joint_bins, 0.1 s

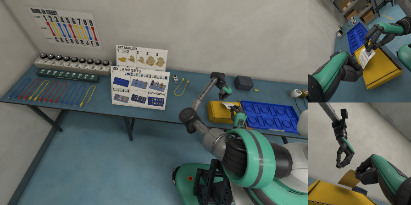R joints 18 22 -72 99 -93 -74 112, 447 8 949, 96 6 -27, 28 -11 95, 0, tips 15 41 124, 23 50 125, 4 54 124, -12 50 121, -28 50 110. L joints 54 29 -44 82 81 -82 -51, 514 78 957, 0 0 -100, -5 100 0, 0, tips 13 -44 123, 19 -52 126, 4 -49 124, -12 -51 122, -28 -53 109. Torso joints 317. Base. Camera -142 528 1746, 58 2 -82, 10 -99 5

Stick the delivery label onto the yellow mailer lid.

128 128 128 128 128 128 128 0 128 128 128 128 128 128 128 128 128 128 128 128 128 128 128 128 128 128 128 128 128 128 0 128 128 128 128 128 128 128 128 128 128 128 128 128 128 128 128 128 128 128
